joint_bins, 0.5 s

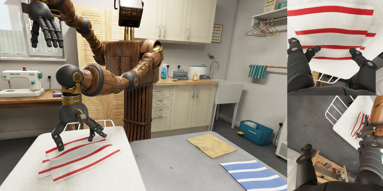R joints 111 -21 3 8 -112 -67, 676 14 1267, 0 0 -100, 0 100 0, 126, tips 0 -75 145, 23 74 147, 0 74 147, -23 74 147. L joints 61 0 44 0 -105 156, 735 243 925, -1 1 -100, 91 -41 -1, 79, tips 0 49 145, 23 -96 135, 0 -47 146, -23 -103 129. Torso joints 738. Camera 1038 667 1220, -86 -45 -24, -47 88 3

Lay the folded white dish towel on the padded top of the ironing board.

125 128 134 127 125 128 255 128 128 128 128 128 128 128 128 128 128 128 128 127 129 118 128 139 128 160 128 128 128 128 128 128 128 128 128 128 128 128 128
